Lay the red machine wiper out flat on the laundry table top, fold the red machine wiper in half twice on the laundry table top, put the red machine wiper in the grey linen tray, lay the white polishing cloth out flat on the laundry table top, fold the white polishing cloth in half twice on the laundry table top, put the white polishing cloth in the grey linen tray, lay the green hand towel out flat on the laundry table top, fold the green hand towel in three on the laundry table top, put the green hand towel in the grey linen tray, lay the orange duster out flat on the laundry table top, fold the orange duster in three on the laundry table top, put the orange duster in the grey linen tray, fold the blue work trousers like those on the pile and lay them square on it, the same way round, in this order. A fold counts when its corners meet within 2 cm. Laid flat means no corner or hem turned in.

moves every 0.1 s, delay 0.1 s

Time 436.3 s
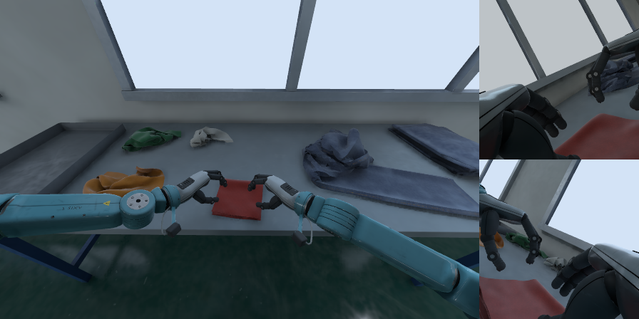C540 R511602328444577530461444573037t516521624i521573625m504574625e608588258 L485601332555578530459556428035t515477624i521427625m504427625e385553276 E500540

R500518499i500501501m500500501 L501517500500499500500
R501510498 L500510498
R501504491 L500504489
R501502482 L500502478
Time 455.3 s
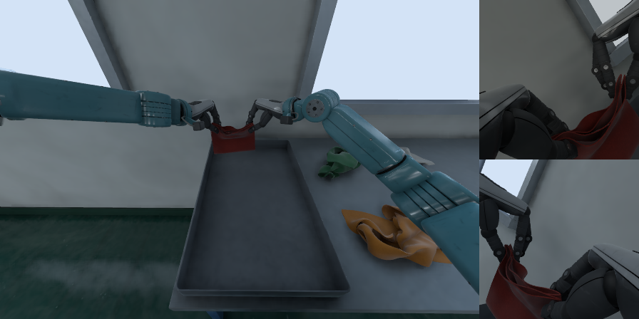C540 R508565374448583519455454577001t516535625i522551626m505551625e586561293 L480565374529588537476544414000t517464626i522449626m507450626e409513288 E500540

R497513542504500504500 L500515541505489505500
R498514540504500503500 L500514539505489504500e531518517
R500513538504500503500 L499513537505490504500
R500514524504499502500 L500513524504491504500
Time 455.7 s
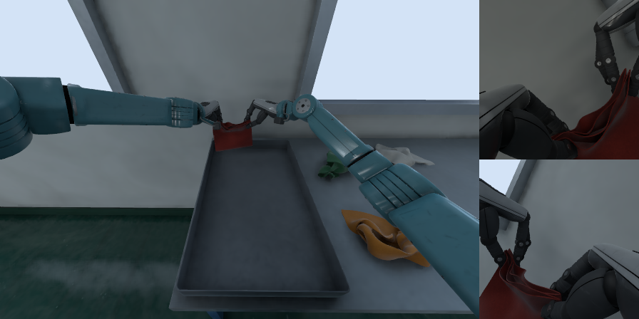C540 R507571392444579523457448574001t516535625i522551626m505551625e570559298 L480572391517587546486549414000t517464626i522449626m507449626e421521296 E500540

R499519507502499501500 L500517506503493503500
R501520496502499501500 L500519494502495503500
R502519491502498501500 L500519489502495502500
R501519488 L500519487502495502500
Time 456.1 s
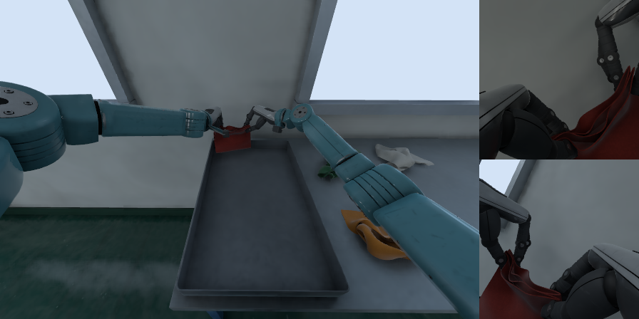C540 R507578392442578524456446572001t516535625i522551626m505551625e567561298 L479578392510586550491551414000t517464626i522449626m507449626e424525297 E500540

R501521485501499500500 L500521484e497507501
R501522483501500501500 L500521482501497501500
R501522481501500501500e518521486 L499520482501497502500
R500521481501500501500e516519486 L499521482
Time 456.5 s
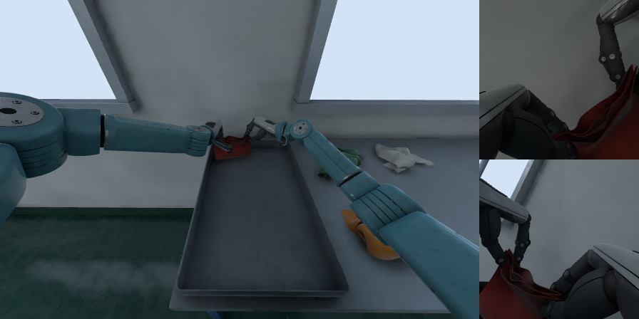C540 R507587386441577524456444570001t516535625i522551626m505551625e573571293 L479586385506585552494553415000t517464626i522449626m507449626e422529298 E500540

R500521481501499501500e514519486 L500521482500498502500
R500520484501499501500 L500521483500498501500
R501517487501500501500 L500518486501498501500
R500515488502500501500 L500516488
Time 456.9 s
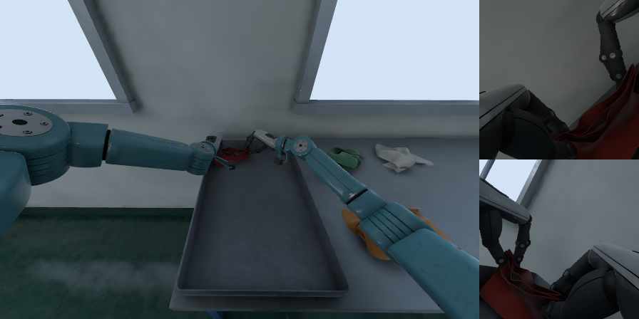C540 R507596378440576526457442569001t516535625i522551626m505551625e579580287 L479596377503585553496553416000t516464626i522449626m507449626e420534298 E500540

R500515488 L500515489501499500500
R501515488501500501500 L500516488
R501515488501500501500 L500516488500499500500e502507501
R501512491 L501512491
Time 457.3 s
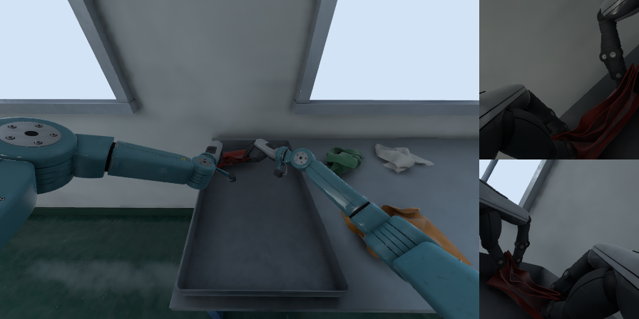C540 R507602373439574527458440568001t516535625i522551626m505551625e582586282 L479602372503584554497554416000t516464626i522449626m507449626e420538298 E500540

hold
hold
hold
hold
R500500500
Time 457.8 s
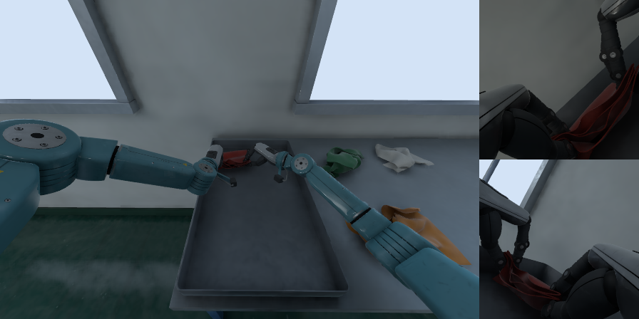C540 R507604372439574527458440568001t516535625i522551626m505551625e582587281 L480604371503584554497554416000t516464626i522449626m507449626e421539298 E500540

R500501499501500500500 L500501499501500500500
R500504495503503500500 L499503494502501500500
R500506490505505501500 L499506488503501500500
R500507486506506501500 L499507485503502500500e491512497
R500506486505505502500 L499507486503502500500e489516496
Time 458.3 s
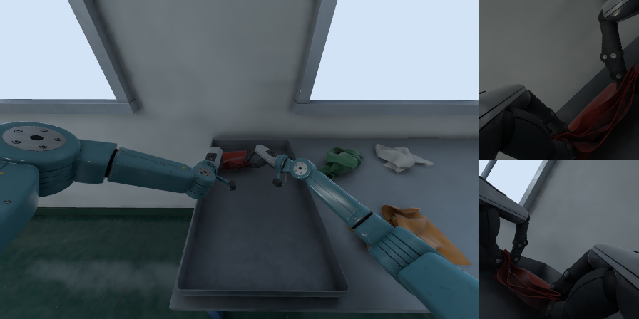C540 R507605370440573533460437567001t516535625i522551626m505551625e584589278 L479604369503583556496556417000t516464626i522449626m507449626e419540298 E500540

R500504489503503501500 L498506489
R501504492 L499506490
R501505493 L499506491
R501505493 L499507492
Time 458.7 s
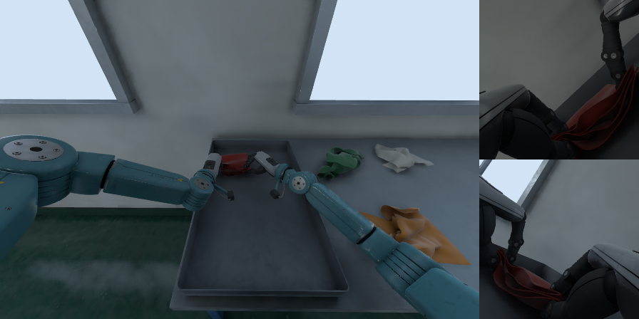C540 R508607366440570539465433566001t516535625i522551626m505551625e586594272 L479607363505581559495559419001t516464626i522449626m507449626e416545297 E500540

L499506495
hold
R501501500500500500500
hold
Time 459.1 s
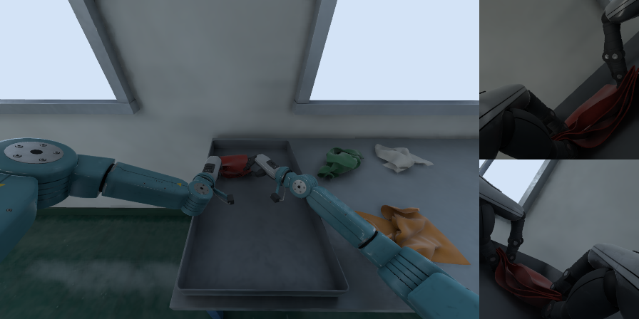C540 R508608364440570539465433565001t516535625i522551626m505551625e586595272 L479608362505580559495559420001t516465626i522448626m507449626e415546297 E500540

hold
R499500502t503533486 L500503501t502466485
R498498504t502526490i498485493m500494496 L500501502t501473490i497515493m498509495
R497497504t500509497i499502500m499504499 L501500504t500490496i499499499m498499498
R497496504t499505499i497503500m499503500 L501499504t500495499i501498500m499498499
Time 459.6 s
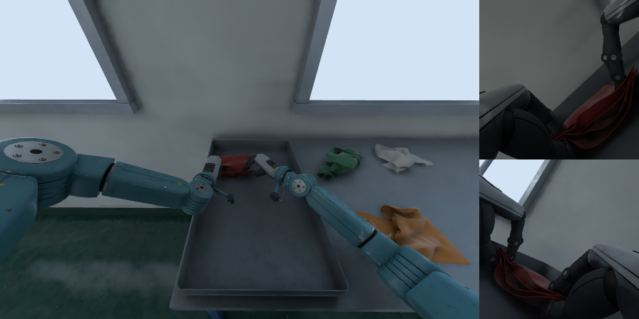C540 R507608365440570539465433566001t516536625i527551626m504553625e585594272 L479607363504581559495559419001t514464625i518447626m505448626e416546297 E500540

R498495504t499498499i495509500m500508500 L501497504t501502499i503493500m499492499
R498496503t500500499i497504498m500503500 L501497503t500499499i502498499m499496499
R503498497t500494499i497509498m500507500 L501498496t500505499i501493498m499492499
R508499490t500497500i499503500m500502500 L501498487t500502499i500498499m500498500
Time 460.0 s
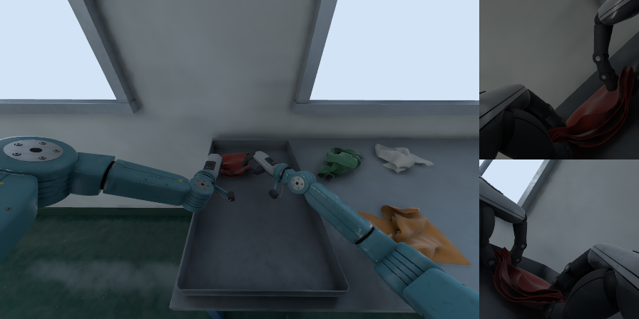C540 R507606366440570539465433566009t515535624i520559625m504559625e585594273 L480607363504581558495558419008t515464624i522442625m504441625e416545297 E500540

R512499486t500493501i501506501m500506500 L500498482t500507500i499494500m500494500e497498499
R511497486t500496501i501502501m500503500 L500498482t500504501i499497501m500497501e497496499
R508490487498500498500t500491500i501507500m500508500 L501491485498502499500t500509501i500492501m500492501e494491498
R505482487495500496500t500498500i500501500m500501500 L503482488496504499500t500503500i500497500m500498500e490484497
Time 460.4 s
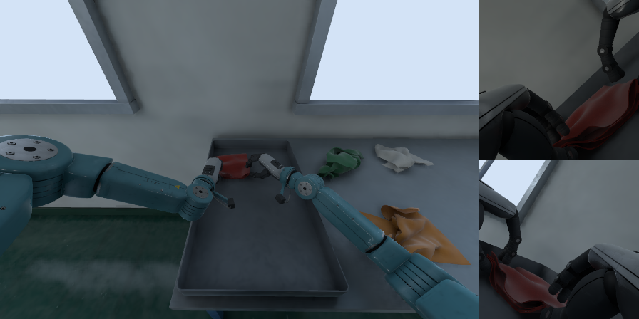C540 R511605361441570539465433566020t515530625i521564626m504564625e589595269 L480606356505581558494558419019t515470625i521436625m504436625e414544296 E500540

R504477489494501495500t500495500i500505500m500505500 L503477490495505499500t500507500i500493500m500494500e489480496
R504478490493501495500t500499500i500502500m500502500 L504477490495505499500t500501500i500499500m500499500e489480495
R504477489493501495500t500493500i500507500m500507500 L504477490495504498500t500506500i500495500m500494500e490480494
R504477489494501496500t500493500i500506500m500506500 L503478491495504498500t500506500i500494500m500494500
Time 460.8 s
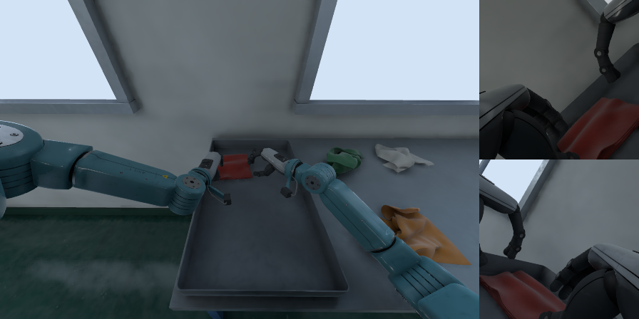C540 R513597356446578533461442572029t515525625i521569625m504569625e590596268 L481596352510585552490553416029t515475625i521431625m504431626e410537295 E500540

R502485493496501497500i500505500m500505500 L502486494
Li500497500
R500500500
hold
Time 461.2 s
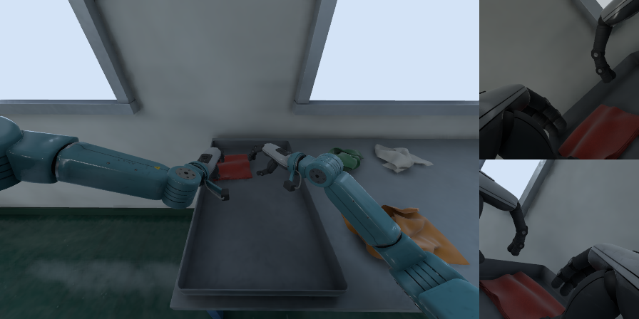C540 R514592353450581530460447575041t515519625i521575626m504575625e591594269 L482592350512586549488550414041t515481625i521425625m504425626e408532293 E500540

hold
hold
R511484496499503497500t501499500i500502500m500502500 L487484498496506499500t500502500i500499500m500498500
R522467491497506493500 L475468495493512498500
R527457489497508491500t500495500i500505500m500505500 L470458493492515497500t500505500i500495500m500495500e454466462
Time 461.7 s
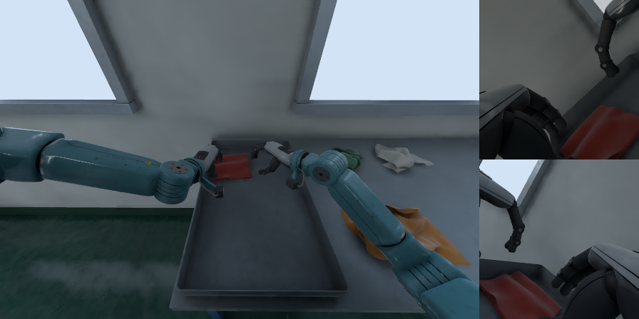C540 R517588352453583531461449577043t515518625i521576626m504576625e591593269 L479588349516588545484547413043t515482625i521424625m504424626e404531291 E500540

R528461490496508492500e508488509 L473461493492515496500e464467462
R528473493496505493500e517479508 L476472496493512497500e473477467
R526484494496501495500 L477483497495510498500e479489474
R527490496496500496500 L478490497496510499500e482495478
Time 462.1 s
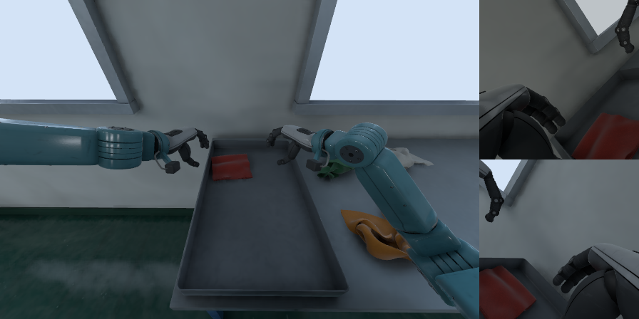C540 R529574348465589530463457582052t515514625i521580626m504580625e598585274 L468574346527591532469539413051t515486625i521420625m504420626e389518276 E500540

R524492496496500496500 L480491498497509499500e485494480
R515494497 L487493498499505499500
hold
hold
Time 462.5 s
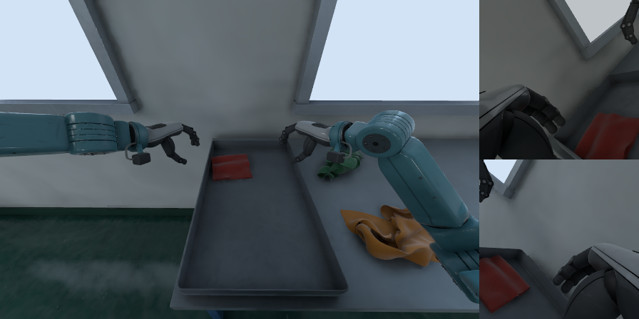C540 R537571347468591526461462584052t515513625i521580626m504580625e605579273 L462571345531591526461538416051t515486625i521420625m504420626e382516268 E500540

hold
L500500500
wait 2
B500497500
B500491500
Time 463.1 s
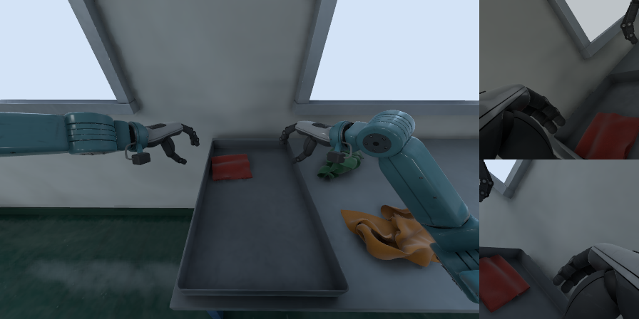C540 R537571347468591526461462584052t515513625i521580626m504580625e604579273 L462571345531591526461537416051t515486625i521420625m504420626e383516268 E500540

B500485500
R502500500 B500479500
B500473500
B500467500
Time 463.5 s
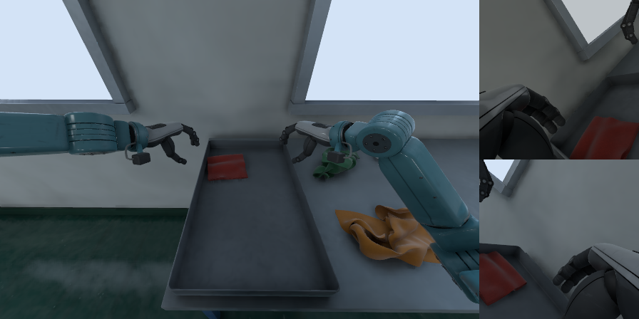C540 R537571347469591526461462584052t515513625i521580626m504580625e606579273 L462571345531591526461537416051t515486625i521420625m504420626e385516269 E500540

B500462500
B500457500
B499452500
B499447501
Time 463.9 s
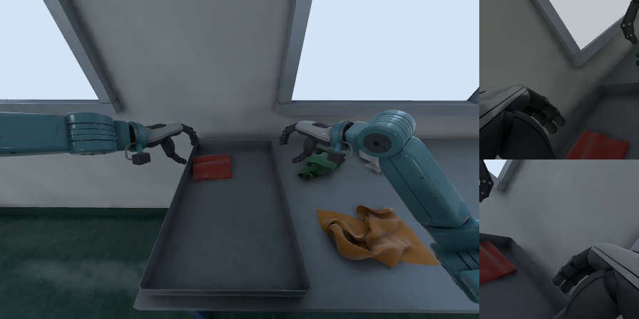C540 R537571347469591526461462584052t515513625i521580626m504580625e605579273 L462571345531591526461537416051t515486625i521420625m504420626e383516269 E500540

B500443501
B500440500
B500437500
B500434500
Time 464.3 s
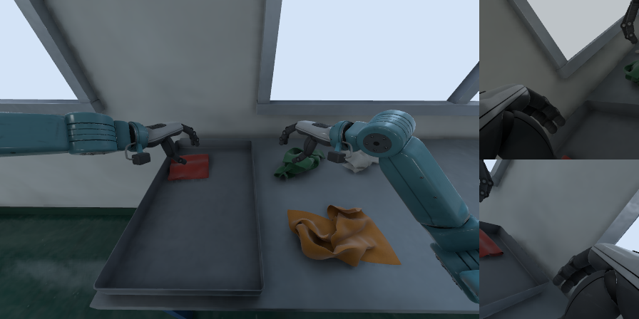C540 R537571347468591526461462584052t515513625i521580626m504580625e605579273 L462571345531591526461537416051t515486625i521420625m504420626e383516268 E500540

B500432500
B500430500
B500429501
B500428501
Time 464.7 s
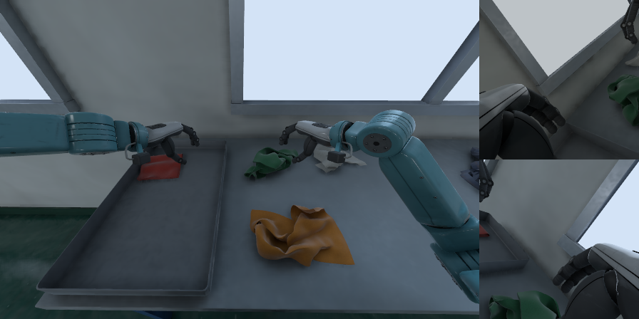C540 R537571347468591526461462584052t515513625i521580626m504580625e605579273 L462571345531591526461537416051t515486625i521420625m504420626e383516269 E500540

B500427500
B499428500
B499429500
B500430500
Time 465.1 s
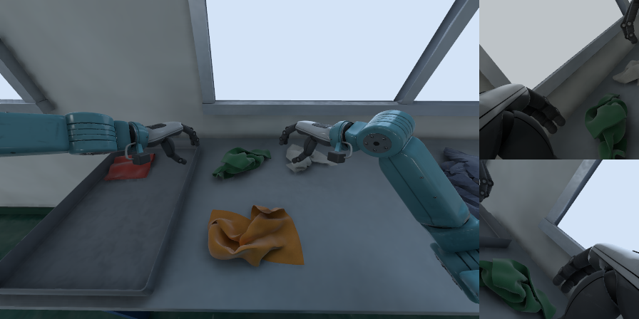C540 R537571347468591526461462584052t515513625i521580626m504580625e604579273 L462571345531591526461537416051t515486625i521420625m504420626e382516268 E500540

B500432500
B500434501
B500437501
B500441500
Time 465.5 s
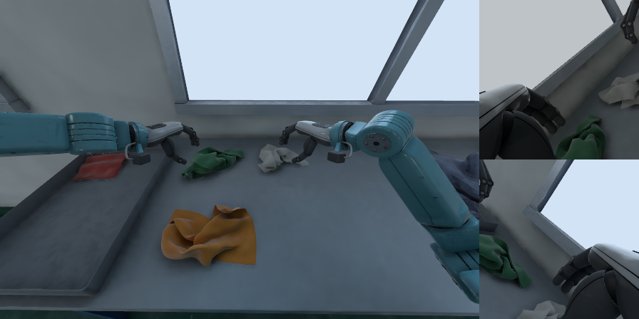C540 R537571347468591526461462584052t515513625i521580626m504580625e608579273 L462571345531591526461537416051t515486625i521420625m504420626e386516269 E500540

B500444500
B500448500
B500453500
B500458500
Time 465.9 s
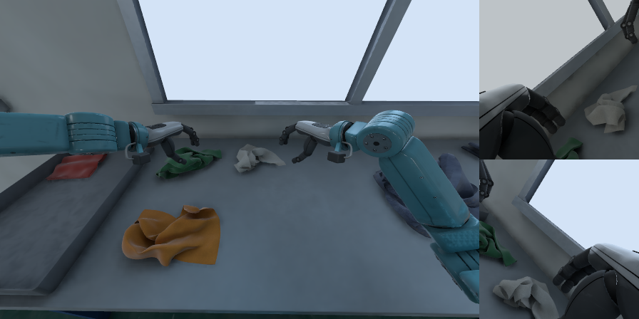C540 R537571347468591526461462584052t515513625i521580626m504580625e607579273 L462571345531591526461537416051t515486625i521420625m504420626e385516269 E500540

B500463500
B500468500
B500474500
B500480500
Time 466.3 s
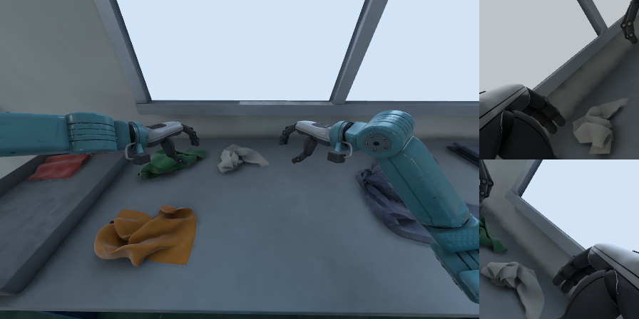C540 R537571347468591526461462584052t515513625i521580626m504580625e605579273 L462571345531591526461537416051t515486625i521420625m504420626e384516269 E500540

B500486500
B500492500
hold
hold
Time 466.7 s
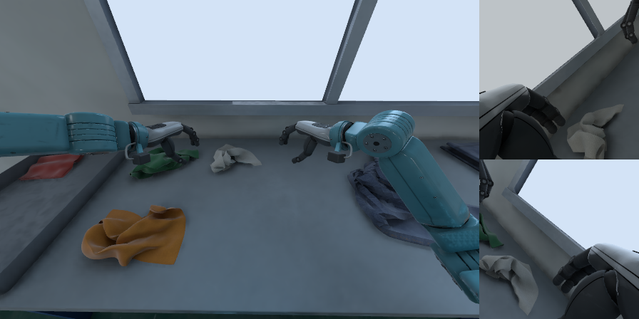C540 R537571347468591526461462584052t515513625i521580626m504580625e604579273 L462571345531591526461537416051t515486625i521420625m504420626e382516269 E500540

R492510515501500501500t500501500i500499500m500499500 L495498492500501499500e493503492
R486519530502501502500t500502500i500498500m500498500 L491496485499503498500e486506484
R481525536503501503500t501506500i500497500 L488495482499504498500e484507480
R481524537503501503500t500502500m500498500 L487495482499504498500e485507479
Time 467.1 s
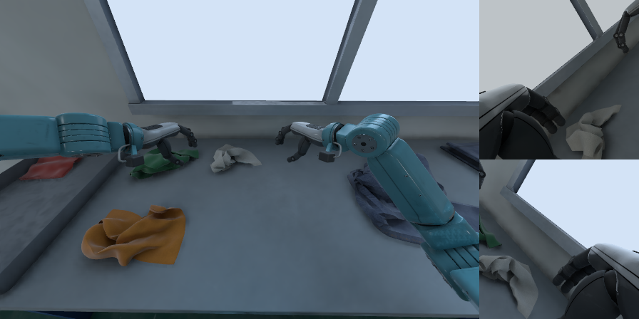C540 R535575353467590527462461584050t515514625i521579626m504580625e601581275 L460570342533591525460537416051t515486625i521420625m504420626e380518265 E500540

R482525538503501503500t500503500i500498500 L487495482499504498500e486508479
R482522539504501503500t500500499m500498500 L487495483498503498500e486509478
R482522538504501503500t500504500i500497500 L487493482499503498500e487512478
R482524538503501503500t500501500i500498500m500498500 L487494482499504498500e487516478
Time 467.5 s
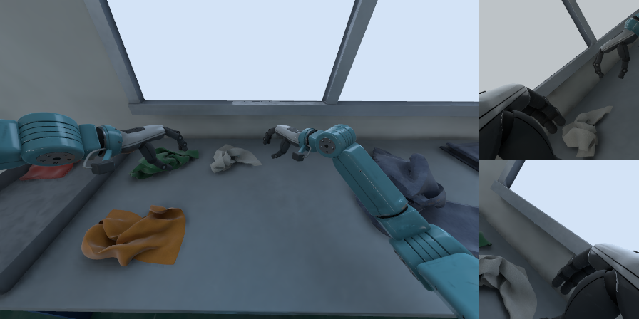C540 R527585369463588531464456582044t515518624i521577626m504578625e590584279 L455568334536590522457538418051t515486625i521420625m504420626e373521256 E500540

R482523538503501503500t500503500i500497500 L487494483499504498500e488517478
R482523535504501503500t500499500i500500499 L488495483499504498500e490518481
R486526525i500501500 L494497489
R492525516i500501500 L498499496
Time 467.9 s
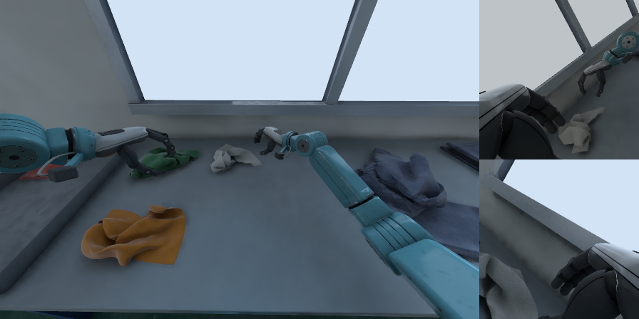C540 R519595384460585535467451581040t515520624i521574625m504576625e578583286 L449565327540590519454538420051t515486625i521420625m504420626e368528247 E500540

R496526510
R496526509
R497520506
R499512502
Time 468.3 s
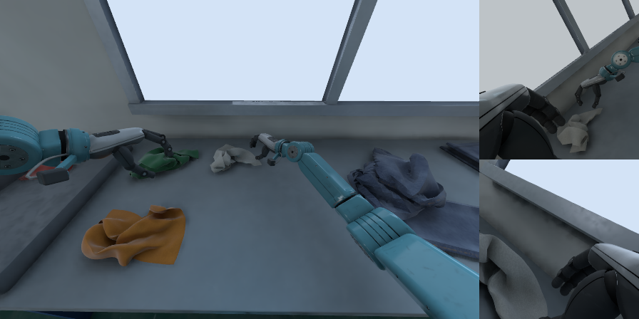C540 R517606390460584536468450580042t515519624i521575625m504576625e572582287 L449565326541589519453538420051t515486625i521420625m504420626e368530246 E500540

R501506500
hold
hold
hold
R502501493t499498500
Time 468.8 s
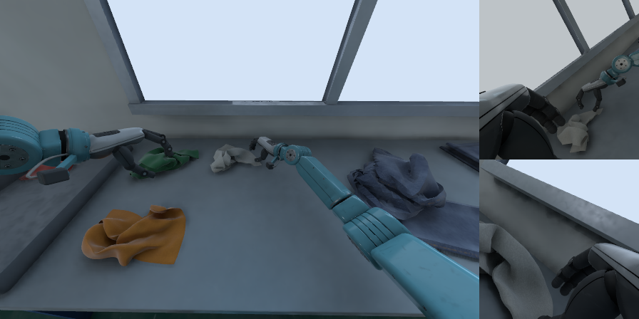C540 R516609390460584536468450580040t516520624i521575625m504576625e570583287 L449565326541589519453538420051t515486625i521420625m504420626e368529246 E500540

R503501486t499497500
R504501481
R503501481
R503501481t499497501
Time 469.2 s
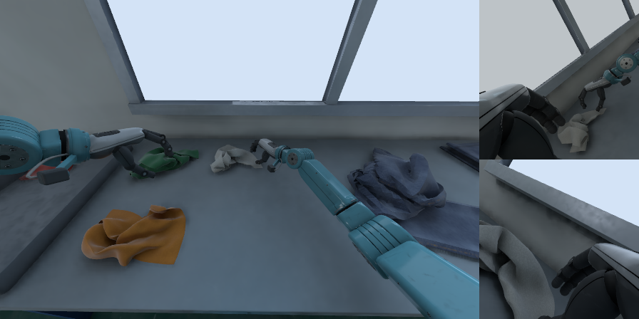C540 R517609385460584536468450580041t515520624i521575625m504576625e574587284 L449565326541589519453538420051t515486625i521420625m504420626e368529246 E500540

R503501483t499496501
R503501489
hold
hold
